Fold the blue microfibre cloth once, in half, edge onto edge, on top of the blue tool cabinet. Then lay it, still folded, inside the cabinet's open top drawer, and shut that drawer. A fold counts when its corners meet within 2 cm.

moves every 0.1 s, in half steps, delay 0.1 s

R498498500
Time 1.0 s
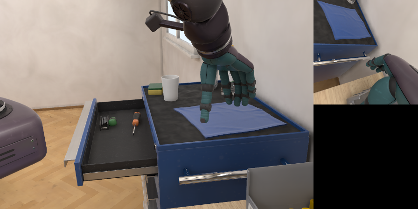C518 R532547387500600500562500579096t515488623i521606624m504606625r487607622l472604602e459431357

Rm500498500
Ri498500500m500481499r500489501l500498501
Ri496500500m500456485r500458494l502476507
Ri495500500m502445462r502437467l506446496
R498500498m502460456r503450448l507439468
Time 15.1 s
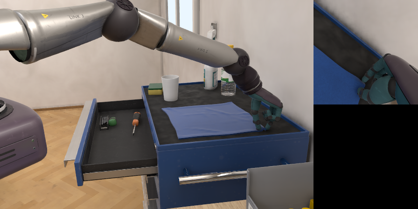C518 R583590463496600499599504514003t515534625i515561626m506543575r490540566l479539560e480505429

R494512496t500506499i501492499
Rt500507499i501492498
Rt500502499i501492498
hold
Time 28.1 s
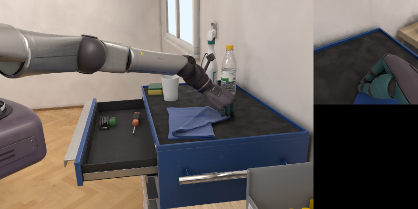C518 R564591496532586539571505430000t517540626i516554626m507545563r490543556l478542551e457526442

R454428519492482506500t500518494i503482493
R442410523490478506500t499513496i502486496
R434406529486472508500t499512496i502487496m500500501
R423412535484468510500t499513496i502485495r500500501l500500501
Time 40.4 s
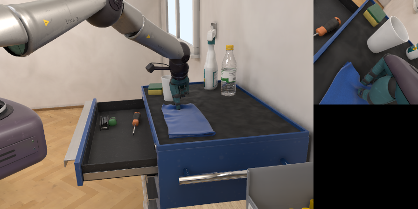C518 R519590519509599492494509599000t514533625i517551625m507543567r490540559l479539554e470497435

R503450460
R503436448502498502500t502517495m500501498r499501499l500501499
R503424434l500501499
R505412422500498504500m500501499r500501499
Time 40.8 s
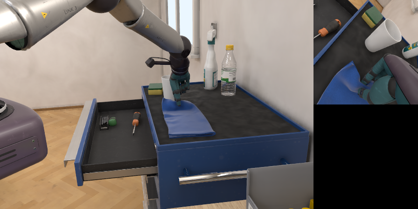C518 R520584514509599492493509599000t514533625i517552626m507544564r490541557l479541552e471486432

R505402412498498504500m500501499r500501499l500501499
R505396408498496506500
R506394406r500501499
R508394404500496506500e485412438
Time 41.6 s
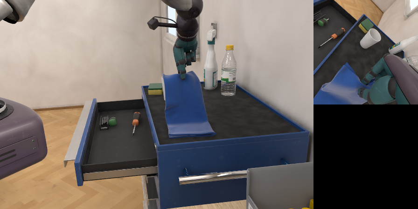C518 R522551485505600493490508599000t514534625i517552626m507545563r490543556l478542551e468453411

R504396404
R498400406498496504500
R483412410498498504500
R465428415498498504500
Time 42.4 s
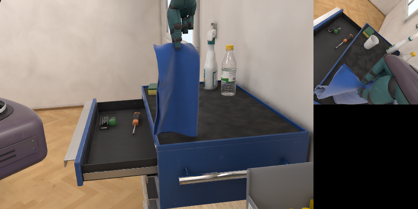C518 R514524456502600492487509599000t514534625i517552626m507545563r490543556l478542551e454433388

R385496434
R385498436
R385500436
R391506440
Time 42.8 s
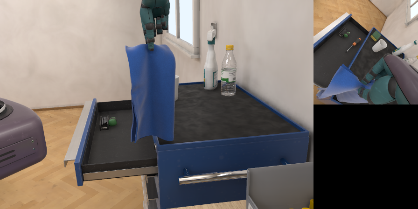C518 R493523444502600492487509599000t514534625i517552626m507545563r490543556l478542551e437426373

R407518448
R427536461
R450556473
R466572483
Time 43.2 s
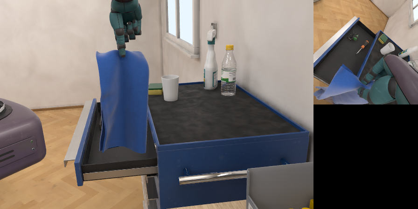C518 R479525436502600492487509599000t514534625i517552626m507545563r490543556l478542551e429424366

R480580492
R488580496
R492568498
R496550498
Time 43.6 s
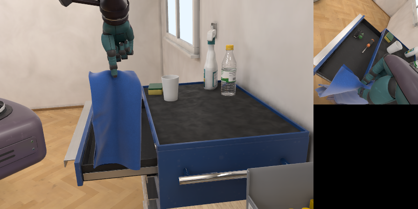C518 R475538434501600491487509599000t514534625i517552626m507545563r490543556l478542551e433425370

R496528498
R498512498
hold
hold
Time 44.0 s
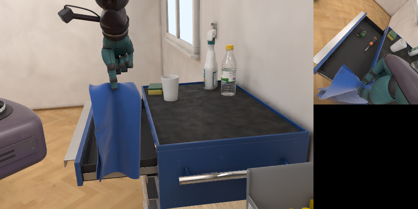C518 R474545434501600491487509599000t514534625i517552626m507545563r490543556l478542551e437426373

hold
hold
hold
hold
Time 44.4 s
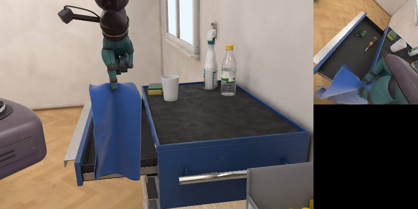C518 R474545434501600491487509599000t514534625i517552626m507545563r490543556l478542551e437426373

R498512516
R495528534
R491546558
R491556572e549526571
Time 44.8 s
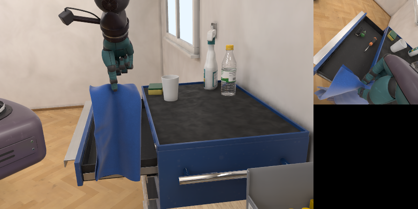C518 R474547437501600491487509599000t514534625i517552626m507545563r490543556l478542551e439426375

R489564582e553532579
R489566586502500500500e555540583
R489568588
R489568588
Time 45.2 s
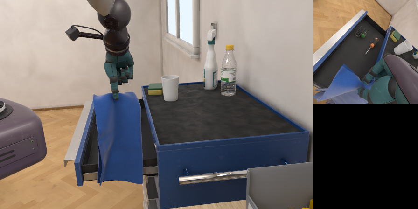C518 R472557450501600491487509599000t514534625i517552626m507545563r490543556l478542551e447431388

R489568588
R487568588
R487568590
R489568590
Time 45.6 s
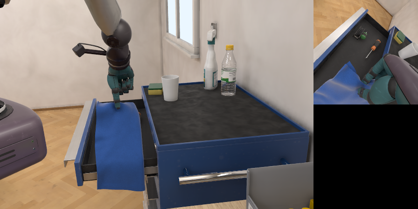C518 R470569465501600491487509599000t514534625i517552626m507545563r490543556l478542551e456440402

R489568588
R489566586
R489562580
R491558576
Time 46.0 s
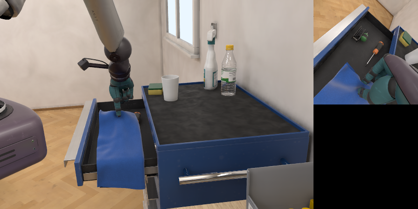C518 R468581481501600491487509599000t514534625i517552626m507545563r490543556l478542551e460452415

R491554570
R493554566
R491552566e475564560
R491552566
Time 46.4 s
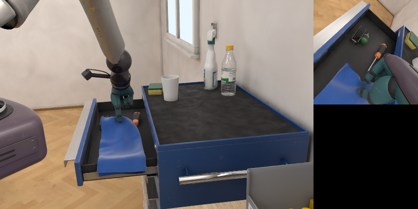C518 R466591494501600491487509599000t514534625i517552626m507545563r490543556l478542551e459463426

R491552566
R493554564
R493552562
R491550560
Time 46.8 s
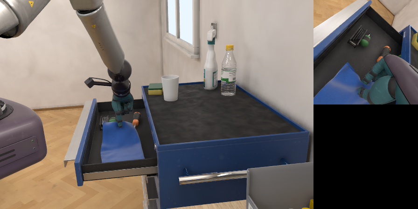C518 R465600505501600491487509599000t514534625i517552626m507545563r490543556l478542551e454474435

R493544550
R495538538
R496532524
R500528516
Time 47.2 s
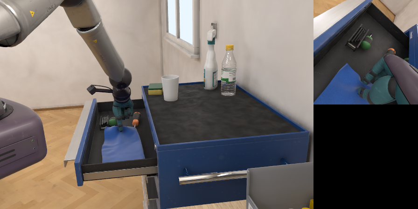C518 R463609514501600491487509599000t514534625i517552626m507545563r490543556l478542551e449485441

R498518508
hold
hold
hold
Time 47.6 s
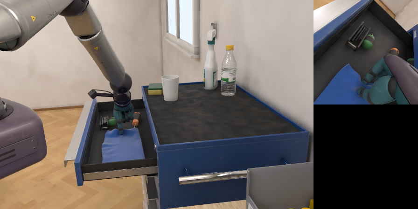C518 R463613517501600491487509599000t514534625i517552626m507545563r490543556l478542551e449490443

hold
Rt502514496i503486495m500500501r500500501l500499501
Rt501503498i500500499m500499505r500499504l501498502
Rt500491500i498515500m500501507r500498508l500499505
Rt499487500i496523500m500499509r500499505l500498505
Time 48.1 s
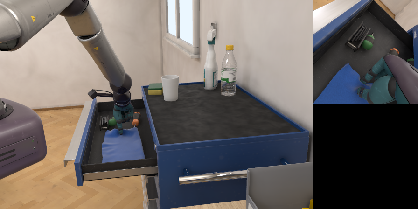C518 R463613517501600492487508599000t515534625i519553626m507545564r490542557l478541552e449490443

Rt500486500i497521499m500499507l500499503
Rt500493500i499509499r500500502l500500502
Rl501500502
hold
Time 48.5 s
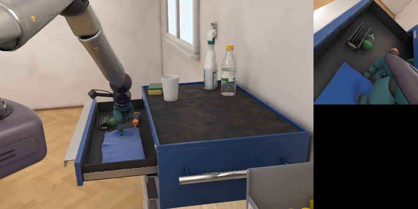C518 R463613517501600492487508599024t515520624i515575625m507544574r490541563l478540556e449490443

Ri500499500r500500502l500500502
Rl500500502
R500492496
R500484496r500499501
R496466496
R488448498
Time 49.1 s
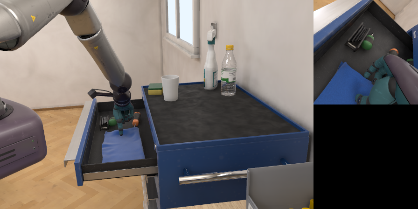C518 R463612517501600492487508599024t515520625i515574625m507544574r490541566l478539560e449489443

R474430496
R460416495e446434489
R438418493502504494500e432426485
R414434491506508486500e424430483
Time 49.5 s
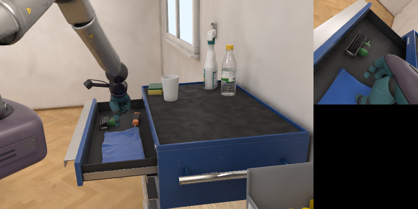C518 R460602517501600492487508599024t515520625i515574625m507544574r490540566l478539560e444480441

R390458486510514476500e436440481
R374480482512518470500e456458485
R366490480515520466500e454476493
R362496478515520466500e426492503
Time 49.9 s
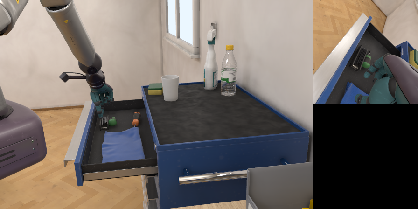C518 R443593516512599497494504600024t515520625i515574625m507544574r490540566l478539560e434469438

R362498480515518466500e394508508
R360500482515518466500e376520508
R378514484515518468500
R408534487510514474500
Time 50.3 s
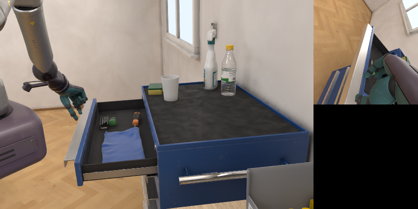C518 R418593513533594504507494600024t515520625i515574625m507544574r490540566l478539560e415470438

R446554489506510482500
R478568494
R496566496
R504556498502500500500
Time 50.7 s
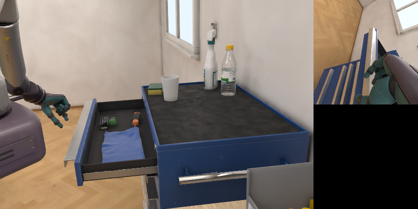C518 R409600512542591505512489599024t515520625i515574625m507544574r490540566l478539560e407479441

R504538498
R502520496
hold
hold
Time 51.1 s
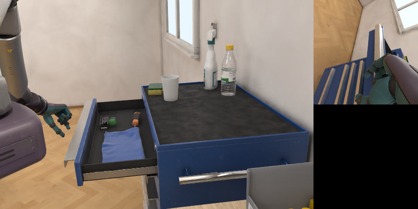C518 R409608512542591505512489599024t515520625i515574625m507544574r490540566l478539560e406485443

hold
R514498500
R526498500
R536498503
R538498503
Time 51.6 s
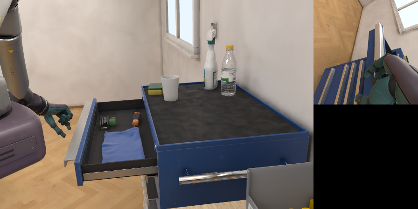C518 R411608512542591505512489599024t515520625i515574625m507544574r490540566l478539560e407485443

R538498503
R542498503
R550498503
R560498505
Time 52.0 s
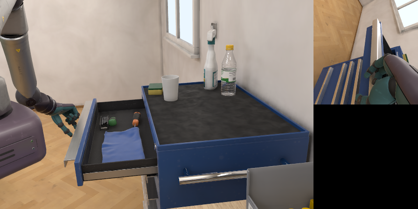C518 R417608513542591505512489599024t515520625i515574625m507544574r490540566l478539560e410485444

R584498505
R600498508
R610498510
R610498510i498503501
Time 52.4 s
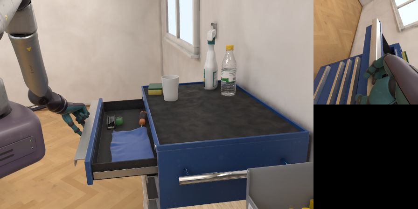C518 R428608514542591506511489599023t515520625i516572625m507544574r490540566l478539560e415484444

R610498510
R610498510
R610498510i498504500
R610498510
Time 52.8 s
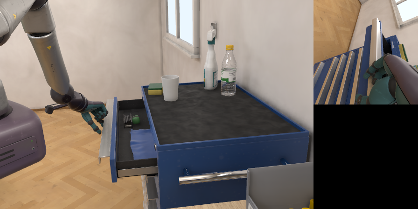C518 R446608517542591505511489599023t515520625i515572626m507544574r490540566l478539560e425485445

R604498510
R596498510
R578496507i499505500
R560496505
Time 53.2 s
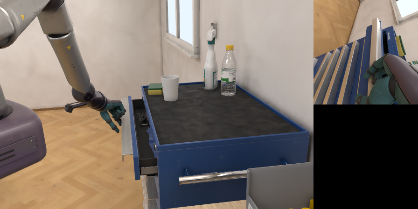C518 R462609519542591505511489599023t515520625i515572625m507544574r490540566l478539560e435487445

R536496503
hold
hold
hold
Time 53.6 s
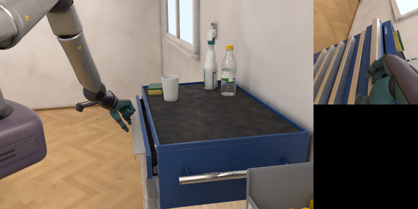C518 R470609520542591505511489599023t515520625i515573625m507544574r490540566l478539560e439488444

R504496498
R508496498
R512494500i499504501
R516494500
R518494500502502498500
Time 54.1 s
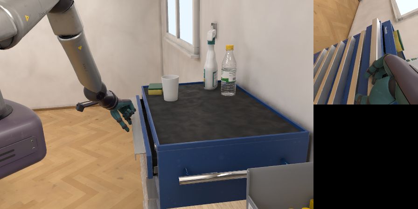C518 R470609520542591505511489599023t515520625i515573626m507544574r490540566l478539560e440488444

R520496500i499504500
R518496500
R518494500
R518494500
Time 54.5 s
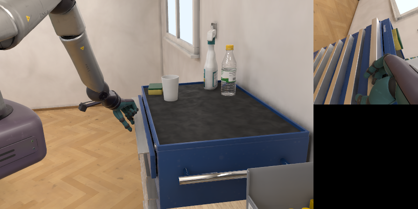C518 R473608520542590505512489599023t515520625i515573626m507544574r490540566l478539560e441488444

R518494500
R518496500
R514498500
R514500498i500498500
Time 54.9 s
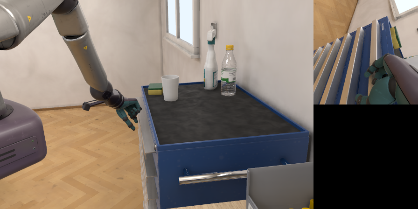C518 R476608521543590506512488599025t515520625i514577626m507544574r490540566l478539560e442488444

R514498498
R514498498i500497500
R518498498i500498500
R520498498
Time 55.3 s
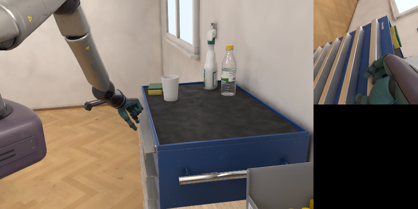C518 R477608521542590506511488599024t515520625i515574626m507544574r490540566l478539560e444489444

R500498496500500500500i499499499
hold
hold
Ri498501500
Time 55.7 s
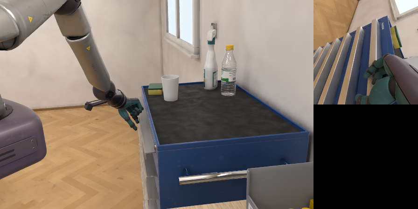C518 R478608521542591506511488599023t515520625i516572625m507544574r490540566l478539560e444489444

R502498496
hold
hold
R488496494500502500500i499501500
R466494489
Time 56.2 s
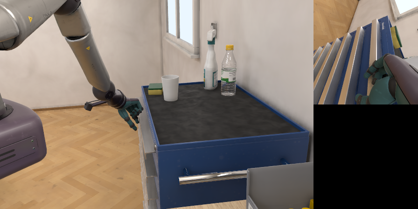C518 R477608521542591506511489599023t515520625i515573625m507544574r490540566l478539560e444489444

R438490487500502500500
R416486485i501500500
R408470481
R410450473
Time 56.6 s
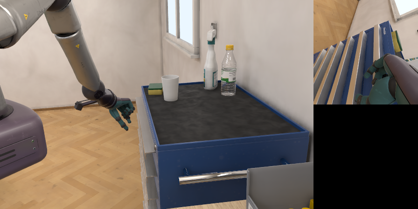C518 R467607519542591505512489599023t515520625i515573625m507544574r490540566l478539560e438486444

R421430467
R433416465
R445416467
R454424471
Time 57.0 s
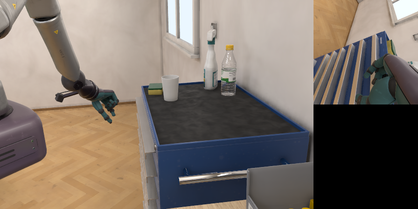C518 R454595514542590506512488599023t515520625i515573625m507544574r490540566l478539560e428475441

R464440475e472448472
R474454482e482460476
R484470486
hold
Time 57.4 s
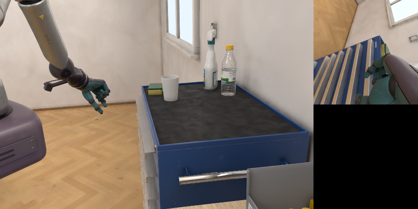C518 R448585511542590505512488599023t515520625i515573625m507544574r490540566l478539560e423465436

hold
hold
hold
hold
